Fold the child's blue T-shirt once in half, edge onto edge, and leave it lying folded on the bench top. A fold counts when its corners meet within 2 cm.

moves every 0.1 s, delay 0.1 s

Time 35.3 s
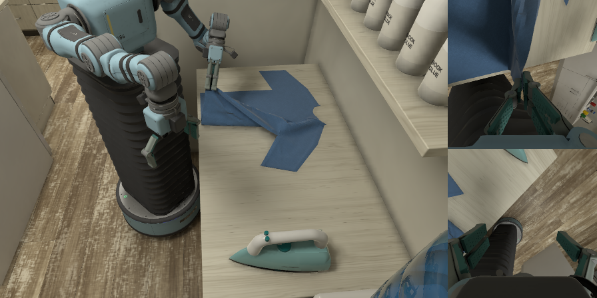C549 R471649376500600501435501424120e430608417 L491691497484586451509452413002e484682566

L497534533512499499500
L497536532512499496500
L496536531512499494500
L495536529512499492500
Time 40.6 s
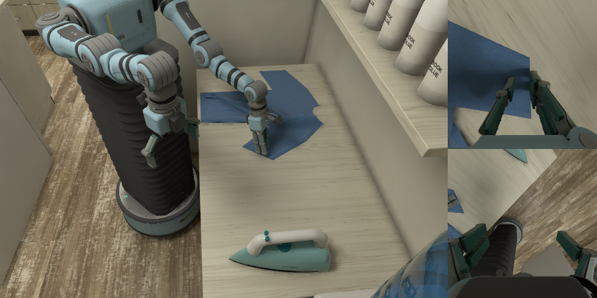C549 R471649376500600500435501424120e430608417 L540724444517596477446489416026e490659501

hold
hold
hold
L500501500
L500503500
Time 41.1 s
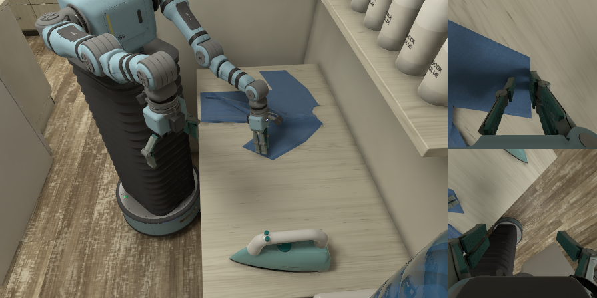C549 R471649376500600500435501424120e430608417 L540724444516596476446488417026e490659502

L500503500
L500503500
L500503500
L500503500
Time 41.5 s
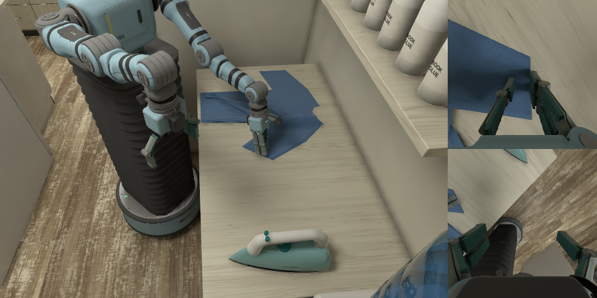C549 R471649376500600500435501424120e430608417 L540725444516596476446488417026e490659501

hold
L500503500
hold
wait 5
L500503500500500500490
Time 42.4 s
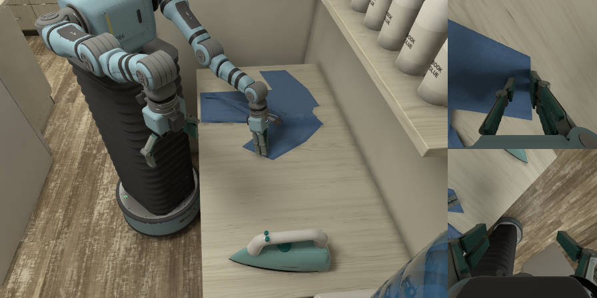C549 R471649376501600500435501424120e430608417 L540725444517596476446488417026e491658501

L500503500500500500490
L500503500500500501490
L500503501500500501492
L500503501500500500492
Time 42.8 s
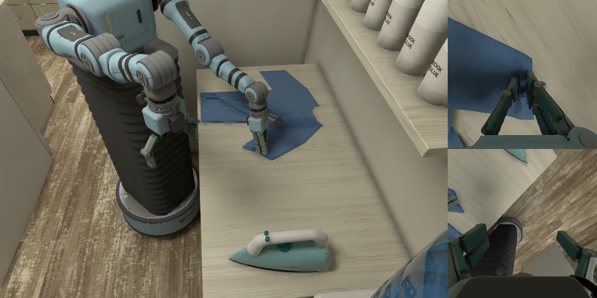C549 R471649376501600500435501424120e430608417 L540725444516596476446488417013e491658501

L500503501
L500503501500500500495
hold
hold
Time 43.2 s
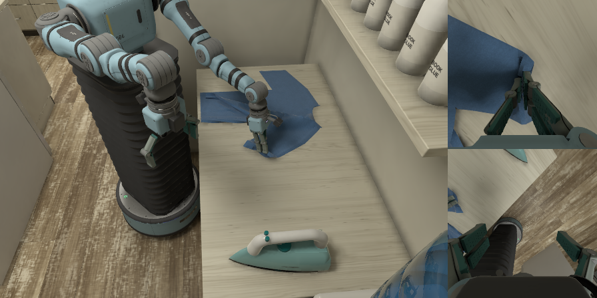C549 R471649376501600500435501424120e430608417 L540725444516596475446487417002e491658501

L501504501
hold
L500503501
hold
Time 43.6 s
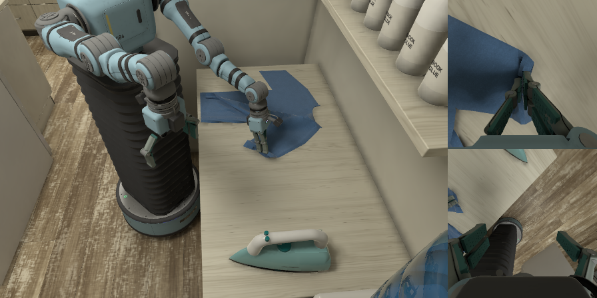C549 R471649376501600500435501424120e430608417 L540725444516596475446487417002e491657501

hold
L500504501
hold
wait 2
L504496504503499498500
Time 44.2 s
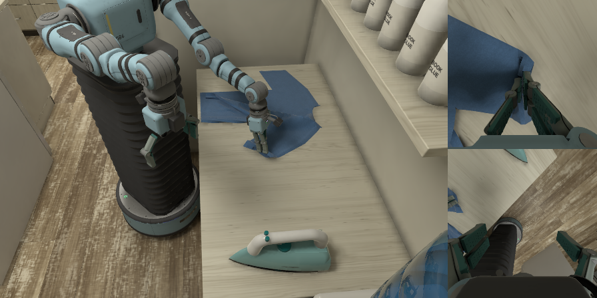C549 R471649376501600500435501424120e430608417 L540725444516596475446487417002e491658501

L508490509506498496500
L511483512508497494500
L514478516510496494500
L521476524511494494500
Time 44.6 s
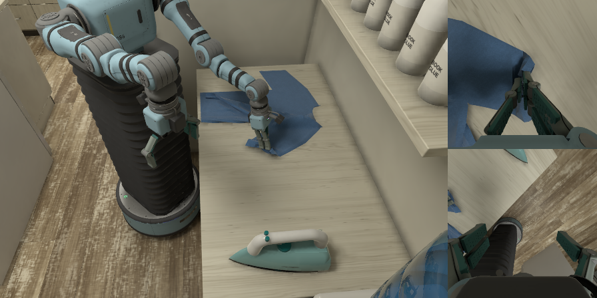C549 R471649376500600500435501424120e430608417 L543722447521596482448495415002e490659501

L530476531511493494500
L535479537510493495500
L535483542509492497500
L530485547507490500500
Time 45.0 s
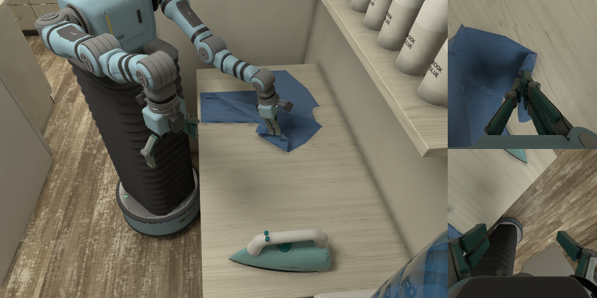C549 R471649376501600500435501424120e430608417 L554713458529596497455511411002e494655502

L524486550505489502500
L519486553504488504500
L516487553503488506500
L514487553500488507500
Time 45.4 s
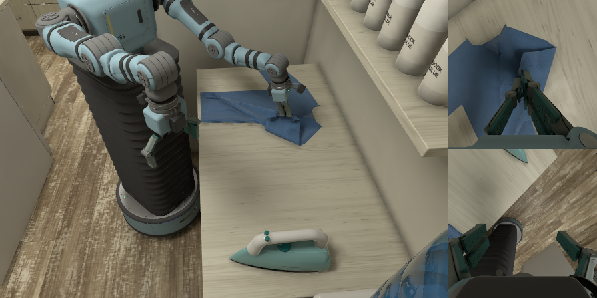C549 R471649376500600500435501424120e430608417 L564707478527596507468516407002e501655510

L513487553498489508500
L511487554495490508500
L509486554493490509500
L507488554493490508500
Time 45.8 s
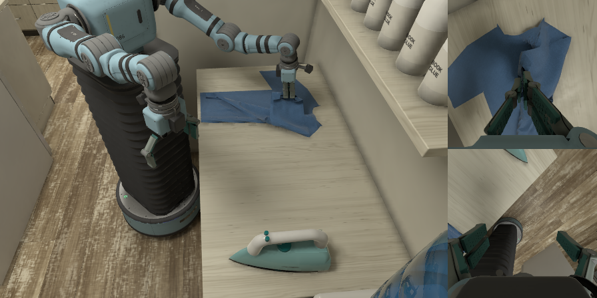C549 R471649376500600501435501424120e430608417 L569702499516598507481510402002e509655524

L505491554494490508500
L502495556496490507500
L499500555499490507500
L498506554500492505500
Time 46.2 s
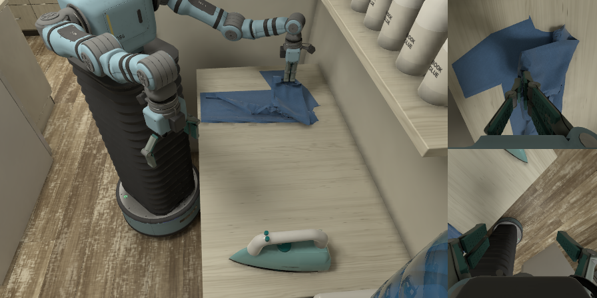C549 R471649376500600500435501424120e430608417 L572698524504600499496500400002e514654546

L497513553501494503500
L497519552501495501500
L497524550
L497529546502498498500
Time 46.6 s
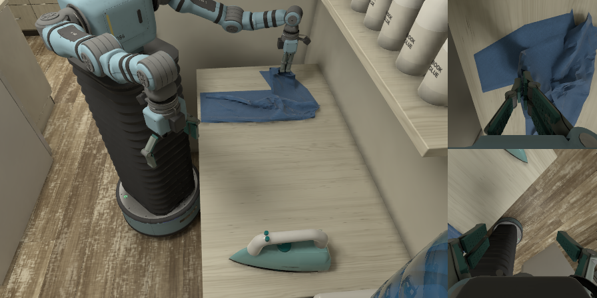C549 R471649376500600500435501424120e430608417 L570704546500600500505500400002e512655561

L497532542504499497500
L497531537504500496500
L498527530504500496500
L499522524504500496500
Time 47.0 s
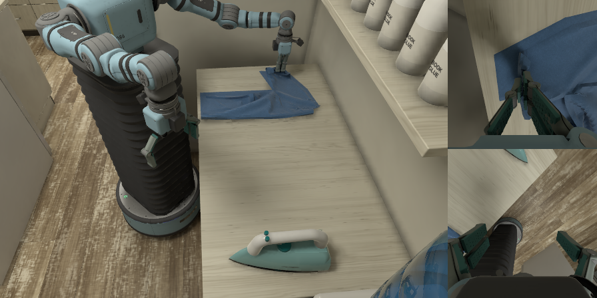C549 R471649376500600500435501424120e430608417 L569716561502600503506503400002e509657569

L499517518503500497500
L499509510
hold
hold
